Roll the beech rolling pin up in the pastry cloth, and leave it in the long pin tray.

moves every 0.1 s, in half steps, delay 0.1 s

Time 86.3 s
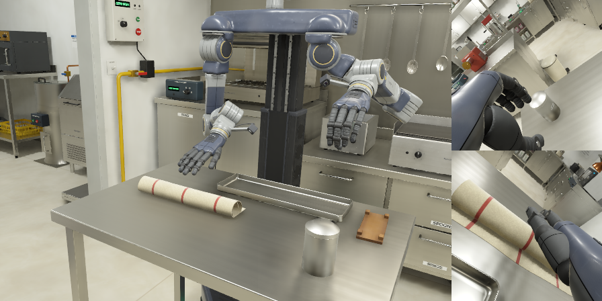C516 R486595521489597480452478415031t555604574i527643597m504655600r482645598l460622586e486580626 L566554468481594472550534580049t515486624i521421625m504421626r488420622l472419609e641543554

R480464474516502491500
R481468475516500491500
R482474477516500491500
R483480481514500492500
R492486490508500494500
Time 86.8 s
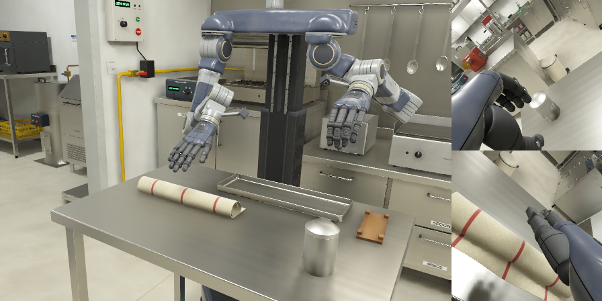C516 R481587514498600496450495413031t555604574i527643597m504655600r482645598l460622586e471575604 L566554468481594472550534580049t515486624i521421625m504421626r488420622l472419609e641543554

hold
hold
hold
R499500503m500499501
Rt511492505i499496506m500498503
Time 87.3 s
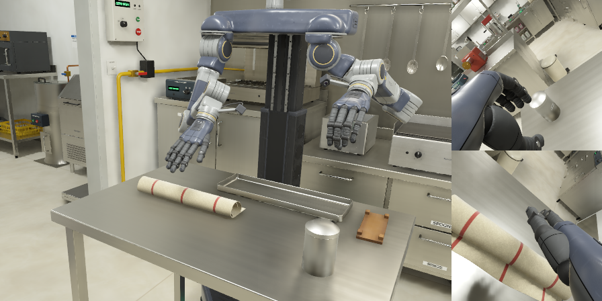C516 R481585513501600500450500413031t555604574i527643597m504655600r482645598l460622586e469573599 L566554468481594472550534580049t515486624i521421625m504421626r488420622l472419609e641543554

Rt523467521i498488514m500485513r501495506l501499501
Rt514438538i496473522m500469520r503487512l503498504
Rt479415544i496472519m500464519r504470521l507491510
Rt442415529m500468511r504476515l510483515
Rt450444512i498487507r502483509l508488511
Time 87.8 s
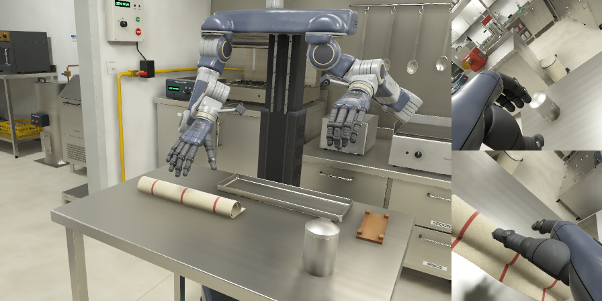C516 R481585512500600500450500413062t571546612i523619618m504625621r485630611l464619590e469574600 L566554468481594472550534580049t515486624i521421625m504421626r488420622l472419609e641543554

Rt465471499r501488504l504494505
Rt488489497l502496503
Rt494496498
Rl501498501
hold
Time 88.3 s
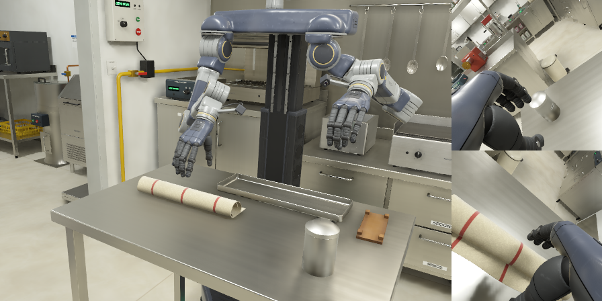C516 R480585512500600500450500413096t516488623i521606624m505607625r487607621l472605602e469574600 L566554468481594472550534580049t515486624i521421625m504421626r488420622l472419609e641543554

hold
hold
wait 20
Rt505501501i500502499
Rt533524502i502511495m499508499r500503499l499503498
Rt556555490i504526485m500518496r499514495l497506497
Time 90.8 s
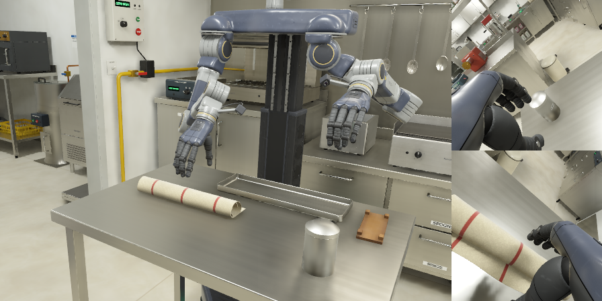C516 R480585512500600500450500413096t519489623i521607623m504607625r487607621l473602604e469574600 L566554468481594472550534580049t515486624i521421625m504421626r488420622l472419609e641543554

Rt552581469i505532477m500532487r497524488l493513491
Rt515588454i504522483m500533483r496526485l489520483
Rt487565461r497518488l490518483
Rt479534479i501505495m500511490r498513490l494509490
Rt486512493m500506493r499508491l498503496
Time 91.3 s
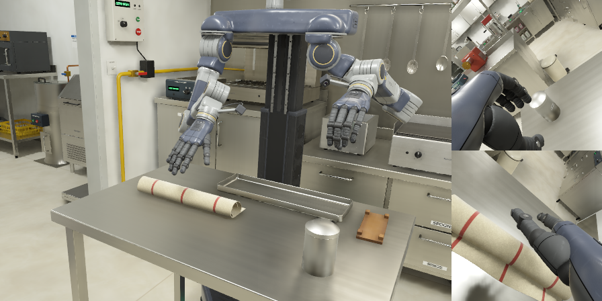C516 R480585512500600500450500413033t567596578i527640601m504648608r483638605l461621588e469574600 L566554468481594472550534580049t515486624i521421625m504421626r488420622l472419609e641543554

Rt492505498m500505495r499505494l499501498
R497502499494500502500i500501498
R495508493486500508500
R494514490479500511500i500500499
R492518486475500513500t501500500i500499500
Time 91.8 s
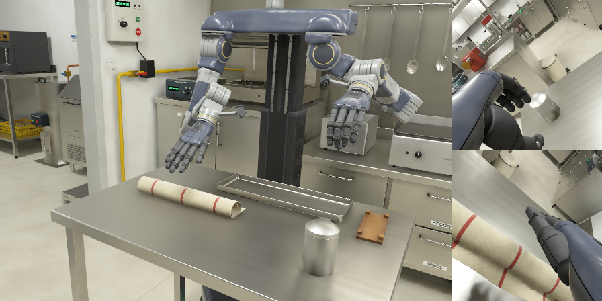C516 R480586511497600493450492414029t555604575i527641600m504654602r482644598l460621588e470575602 L566554468481594472550534580049t515486624i521421625m504421626r488420622l472419609e641543554

R491522484476498514500i500503496
R490528482478498514500
R490534482478498514500t498501500
R489536483476500514500t499500500
R492536486477500512500
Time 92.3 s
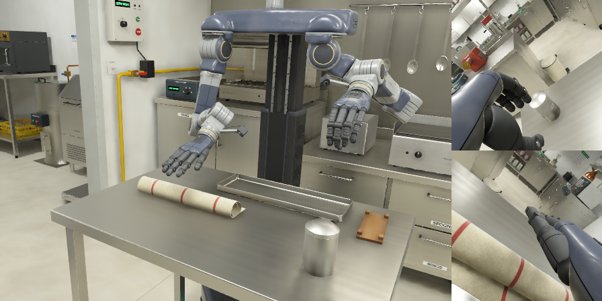C516 R477594505484594471454467418028t556604575i526641600m504654602r482644598l460621588e476578613 L566554468481594472550534580049t515486624i521421625m504421626r488420622l472419609e641543554

R496538491479498511500i500499500
R498542494486498508500i500503496
R498542494
R496538495498500501500
R494534496
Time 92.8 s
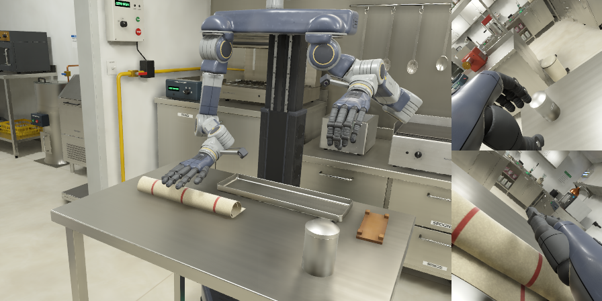C516 R476605502478589459458454422029t555604574i526641601m504654602r482644598l460621588e481579620 L566554468481594472550534580049t515486624i521421625m504421626r488420622l472419609e641543554

R496528500i500499500
R499524503i501503497
R500518504
hold
R501502508i500500499
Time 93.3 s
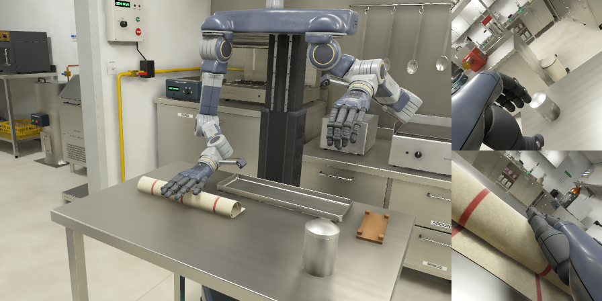C516 R475612501478588459458453422029t555604574i527642599m504654602r482644598l460621588e481579619 L566554468481594472550534580049t515486624i521421625m504421626r488420622l472419609e641543554

R506502515i500500499
R509502522i500500499
R512502528i500503496
R515502531
R516502532t500500501
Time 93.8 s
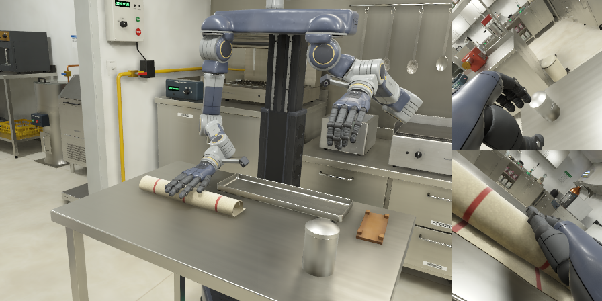C516 R478612506478588459458453422028t556604574i526640601m504654602r482644598l460621588e485580624 L566554468481594472550534580049t515486624i521421625m504421626r488420622l472419609e641543554

R516502532
R517502536
R518504538
R519506540t501499501l500502497e547490539
R519506542l500502497
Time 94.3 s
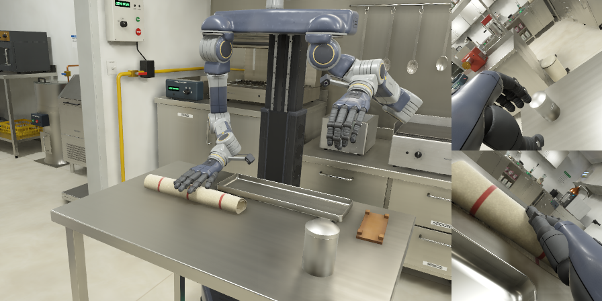C516 R483612515478588458458453422028t556604574i526641601m504654602r482644598l460622587e494579633 L566554468481594472550534580049t515486624i521421625m504421626r488420622l472419609e641543554

R519504542i500500499l499501498
R521504541t499500500i500500499
R521504541i500500498l499500498
R521506539t499501500i500501498l499501497
R519506535i500501497l499501497
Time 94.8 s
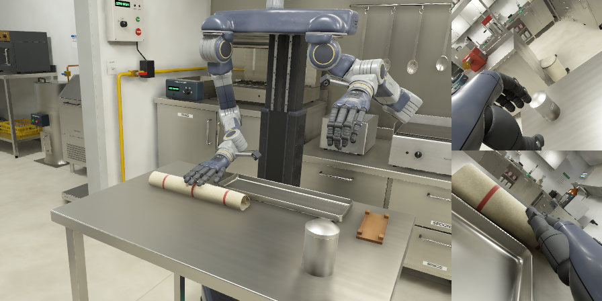C516 R489612525477588458458452423030t556604575i527643598m504654602r482644598l461622587e505575644 L566554468481594472550534580049t515486624i521421625m504421626r488420622l472419609e641543554

R516502532i500501497l499502495
R513500531t501500500i500500496l500501498
R512500528t500500499i500501495l500500499
R511500521t499500500i500502495
R507500517t497501500i500499502l500500499
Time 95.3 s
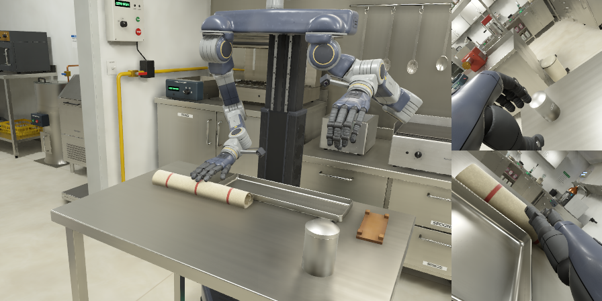C516 R493612533478588459458453422030t557603574i527644594m504654602r482645597l461620588e509571652 L566554468481594472550534580049t515486624i521421625m504421626r488420622l472419609e641543554

Rt494502500i500499504l500500499
Rt498501500i500496506l499503496
Rt502499500i500499501
Rl499504495
hold
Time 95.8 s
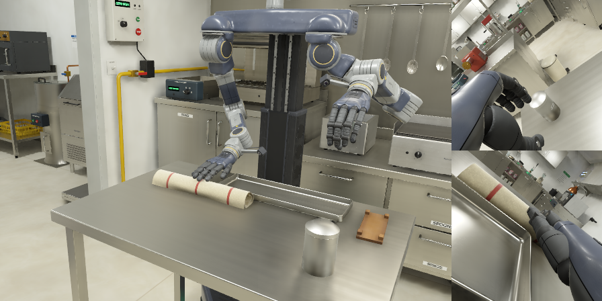C516 R494612534478588459458453422029t554604574i527643596m504654602r482645597l460620589e510570653 L566554468481594472550534580049t515486624i521421625m504421626r488420622l472419609e641543554

R501498502i500500501
R501494502
R499492503
R499490503
R499488503
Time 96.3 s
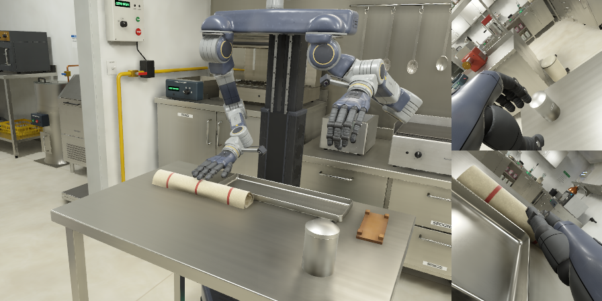C516 R494611534478588459458453422030t556604574i527643597m504654602r482645597l460620588e510570653 L566554468481594472550534580049t515486624i521421625m504421626r488420622l472419609e641543554

R499486503
R498480501
R498472501
R496468500503502497500
R491464495512502493500
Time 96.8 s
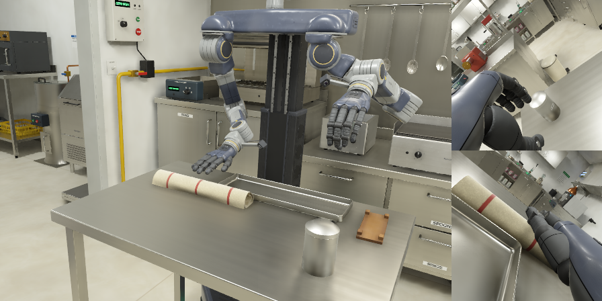C516 R494605534478589459457454422030t556604574i527643597m504654602r482645597l460621588e511569654 L566554468481594472550534580049t515486624i521421625m504421626r488420622l472419609e641543554

R488458486520502490500
R484454478522500486500
R482456473521500487500
R484464472517500489500e427534418
R483470475513500490500
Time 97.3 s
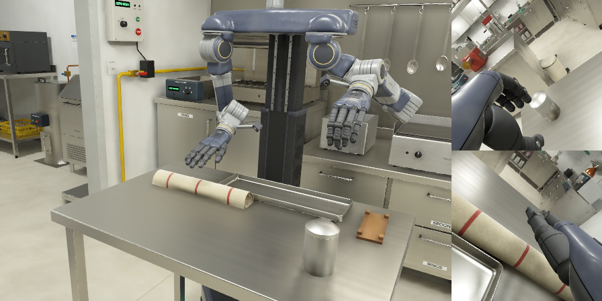C516 R490594529487596476453473416030t556604574i527643597m504654602r482645597l460621588e503576640 L566554468481594472550534580049t515486624i521421625m504421626r488420622l472419609e641543554

R479474476514500492500
R475476471518500490500e356494389
R473474466520502490500e387478389
R477472464519502488500
R479478470519500488500
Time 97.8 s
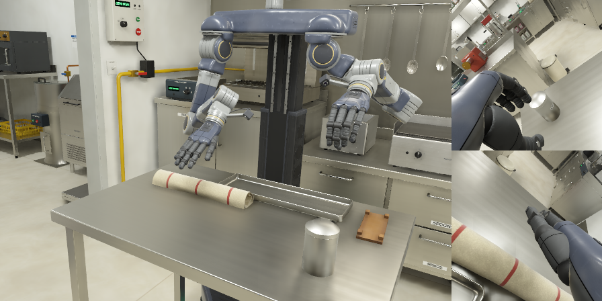C516 R484587520496600492450491414030t556604574i527643597m504654602r482645597l460621588e472577613 L566554468481594472550534580049t515486624i521421625m504421626r488420622l472419609e641543554

R489486483511500491500
hold
L500498504
R498498505500500500500
hold
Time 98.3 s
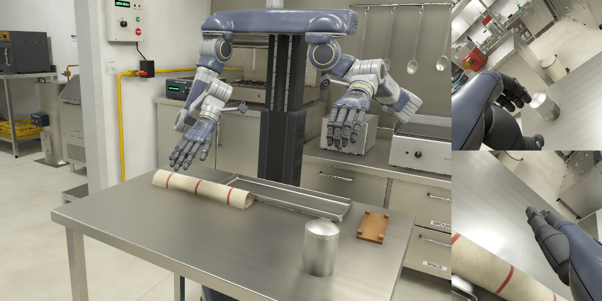C516 R482585517501600500450500413030t556604574i527643597m504654602r482645597l460621588e465573602 L566554468481594472550534580049t515486624i521421625m504421626r488420622l472419609e641543554

hold
Rl500503497
Rt510492504i499496505m500497502
Rt523468520i497484515m500487511r501495506l501501499
Rt514438538i496475521m500471519r503487512l503494506
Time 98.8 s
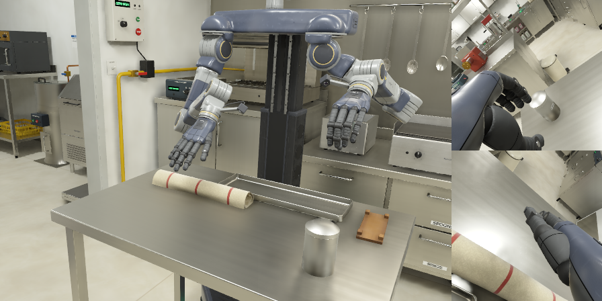C516 R482585517501600500450500413032t561600577i526641600m504651604r482644598l460623585e465573602 L566554468481594472550534580049t515486624i521421625m504421626r488420622l472419609e641543554

Rt480415545i496469520m500468517r504473520l506491510
Rt441414530m500468511r504470517l510484514
Rt446444512i498487506m500480505
Rt467471499r501488504l505492506
Rl502496503
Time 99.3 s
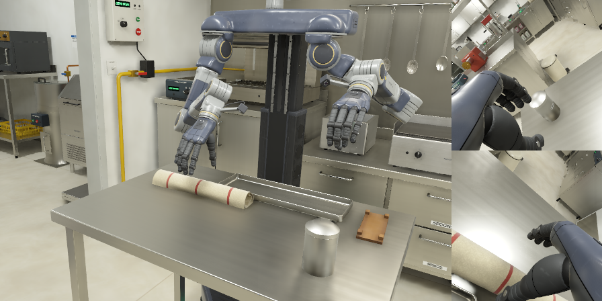C516 R482585517501600500450500413096t522494625i521607624m504608625r487610620l471607600e465573602 L566554468481594472550534580049t515486624i521421625m504421626r488420622l472419609e641543554

Rt495496498
R501500502t497505501i500492502m500495500r500494501l501496502
R501510502t498509501i500486501m500488500r500487500l501491505
R502520504t500509501i500493501m500488500r500487500
R502528504t500506500i500497499m500495500r500495500
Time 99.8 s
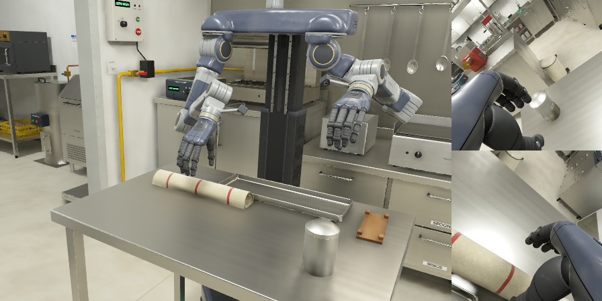C516 R482587517501600500450500413086t515495624i521595626m504598625r487598622l472599605e465573602 L566554468481594472550534580049t515486624i521421625m504421626r488420622l472419609e641543554

R503532503t500504500i500498500m500496500r500497500l500497501
R503534503t500506501i500495500m500499500
R504536505t500502500i500498500m500498500r500498500
R504536505t500508500i500497500m500499500
R502534504t500498500i500501500m499500500
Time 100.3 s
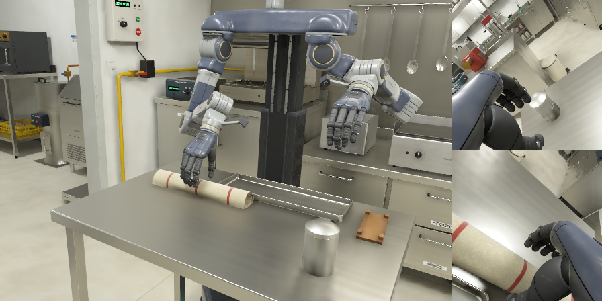C516 R484596517501600500450500413075t515502625i521592625m504593625r487593621l473591608e469576607 L566554468481594472550534580049t515486624i521421625m504421626r488420622l472419609e641543554

R501530502t500498500m500499500l499503499
R502524504
R502512504
hold
hold
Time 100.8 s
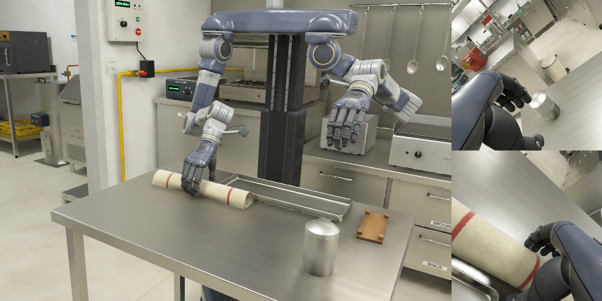C516 R484603517501600500450500413076t515502625i521592626m504592625r487593622l472593608e471577611 L566554468481594472550534580049t515486624i521421625m504421626r488420622l472419609e641543554

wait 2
R499500503t500503500i500496500m500496500r500496500l500496501
Rm500495500r500495500l500495501
Rt500503500i500496500m500495500r500495500l500494501
Rt500503500i500496500m500495500r500495500l500498500
Rt500503500i500496500m500495500r500495500l499501499
Rt500503500i500496500m500495500r500495500l499503498
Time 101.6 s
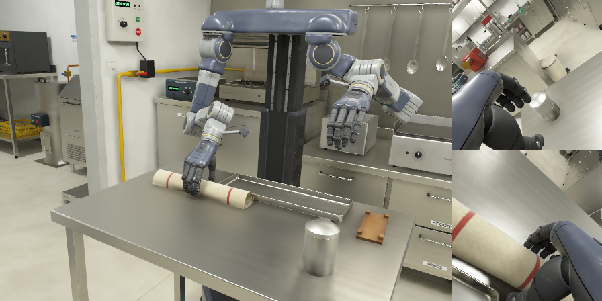C516 R484603517501600500450500413067t515505625i521587625m504586625r487587622l473583611e471577611 L566554468481594472550534580049t515486624i521421625m504421626r488420622l472419609e641543554

R499498503t500503500i500495500m500495500r500495500
Rt500503500i500495500m500495500r500495500
Rt500504500i500495500m500495500r500495500l499507498
Rt500504500i500495500m500495500r500495500l499508498
Rt500504500i500495500m500495500r500495500
